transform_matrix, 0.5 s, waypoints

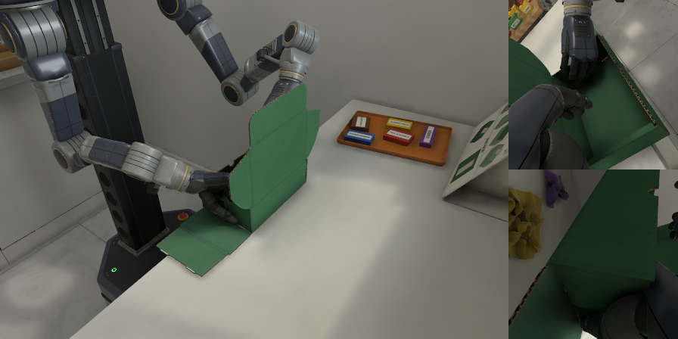R 517 -110 18, 76 -7 -65, 9 100 0, 0, tips 14 38 125, 20 51 124, 4 51 126, -12 52 122, -28 50 110. L 488 106 118, 7 7 -100, -2 100 7, 96, tips 15 12 123, 21 -106 124, 4 -106 125, -13 -107 121, -28 -104 102. Base. Camera 929 -551 565, -51 64 -57, 80 60 -4
right matrix: -0.649 0.092 0.755 0.517 0.057 0.996 -0.072 -0.110 -0.758 -0.003 -0.652 0.018; gripper: 0.000; thumb: 0.014 0.038 0.125; index: 0.020 0.051 0.124; middle: 0.004 0.051 0.126; ring: -0.012 0.052 0.122; little: -0.028 0.050 0.110
left matrix: -0.998 -0.016 0.067 0.488 -0.011 0.997 0.070 0.106 -0.067 0.069 -0.995 0.118; gripper: 0.096; thumb: 0.015 0.012 0.123; index: 0.021 -0.106 0.124; middle: 0.004 -0.106 0.125; ring: -0.013 -0.107 0.121; little: -0.028 -0.104 0.102
base: 0.000 0.000 0.000

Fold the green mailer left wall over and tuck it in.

right matrix: -0.646 0.088 0.759 0.518 0.056 0.996 -0.068 -0.110 -0.762 -0.002 -0.648 0.009; thumb: 0.016 0.053 0.119; index: 0.020 0.048 0.123; middle: 0.004 0.047 0.124; ring: -0.012 0.051 0.121; little: -0.028 0.049 0.109
left matrix: -0.998 -0.016 0.064 0.488 -0.011 0.998 0.069 0.106 -0.065 0.068 -0.996 0.067; ring: -0.013 -0.107 0.122; little: -0.028 -0.105 0.102
